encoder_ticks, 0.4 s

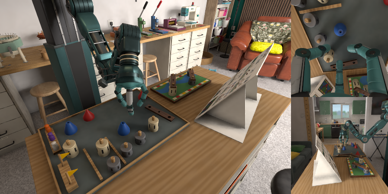R joints 18 37 104 -24 -106 -158, 522 -193 122, -1 -1 -100, -57 82 0, 47, tips 0 -34 152, 27 15 152, -27 15 152. Torso joints 605. Base. Camera 829 -546 470, -47 68 -56, 83 56 -2
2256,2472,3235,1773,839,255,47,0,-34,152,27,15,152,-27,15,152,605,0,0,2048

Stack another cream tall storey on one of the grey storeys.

2409,2519,3106,1846,944,221,50,0,-33,152,29,17,152,-29,17,152,605,0,0,2048
